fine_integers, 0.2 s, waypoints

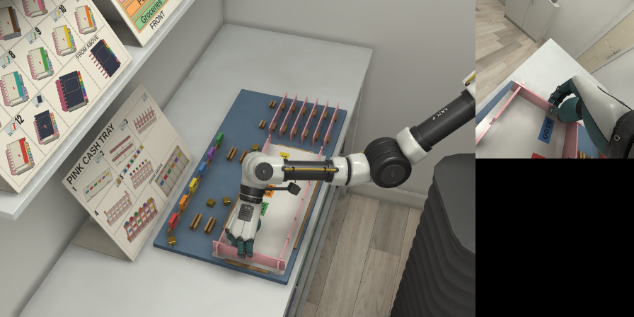R 587 -36 67, 3 8 -100, 32 94 9, 0, tips 14 39 124, 23 54 125, 7 53 125, -10 43 56, -22 42 51. Base. Camera 584 845 1261, 2 -71 -70, -100 0 -2
58737,-3645,6701,5158,30766,1304,0,1408,3939,12402,2349,5371,12488,670,5349,12536,-1000,4291,5558,-2191,4158,5096,0,0,0

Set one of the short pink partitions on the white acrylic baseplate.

58778,-3665,6715,5259,30762,1413,0,1417,3839,12403,2351,5476,12491,657,5457,12542,-1010,4313,5518,-2128,4064,5171,-57,-42,-6
